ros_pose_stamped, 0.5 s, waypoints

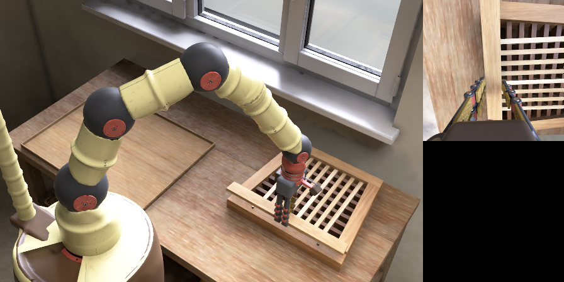R 498 -338 110, 0 0 -100, 100 -3 0, 39. Base. Camera -485 -761 1388, 59 43 -68, 58 -81 0
pose: {position: {x: 0.4979, y: -0.3379, z: 0.1100}, orientation: {x: -0.716, y: -0.698, z: 0.001, w: 0.002}}
gripper: {position: 0.0388}
base: {forward: 0.0000, left: 0.0000, turn_left: 0.000}

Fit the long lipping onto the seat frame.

pose: {position: {x: 0.5008, y: -0.3434, z: 0.0839}, orientation: {x: -0.716, y: -0.698, z: 0.004, w: -0.001}}
gripper: {position: 0.0312}
base: {forward: 0.0000, left: -0.0001, turn_left: 0.000}
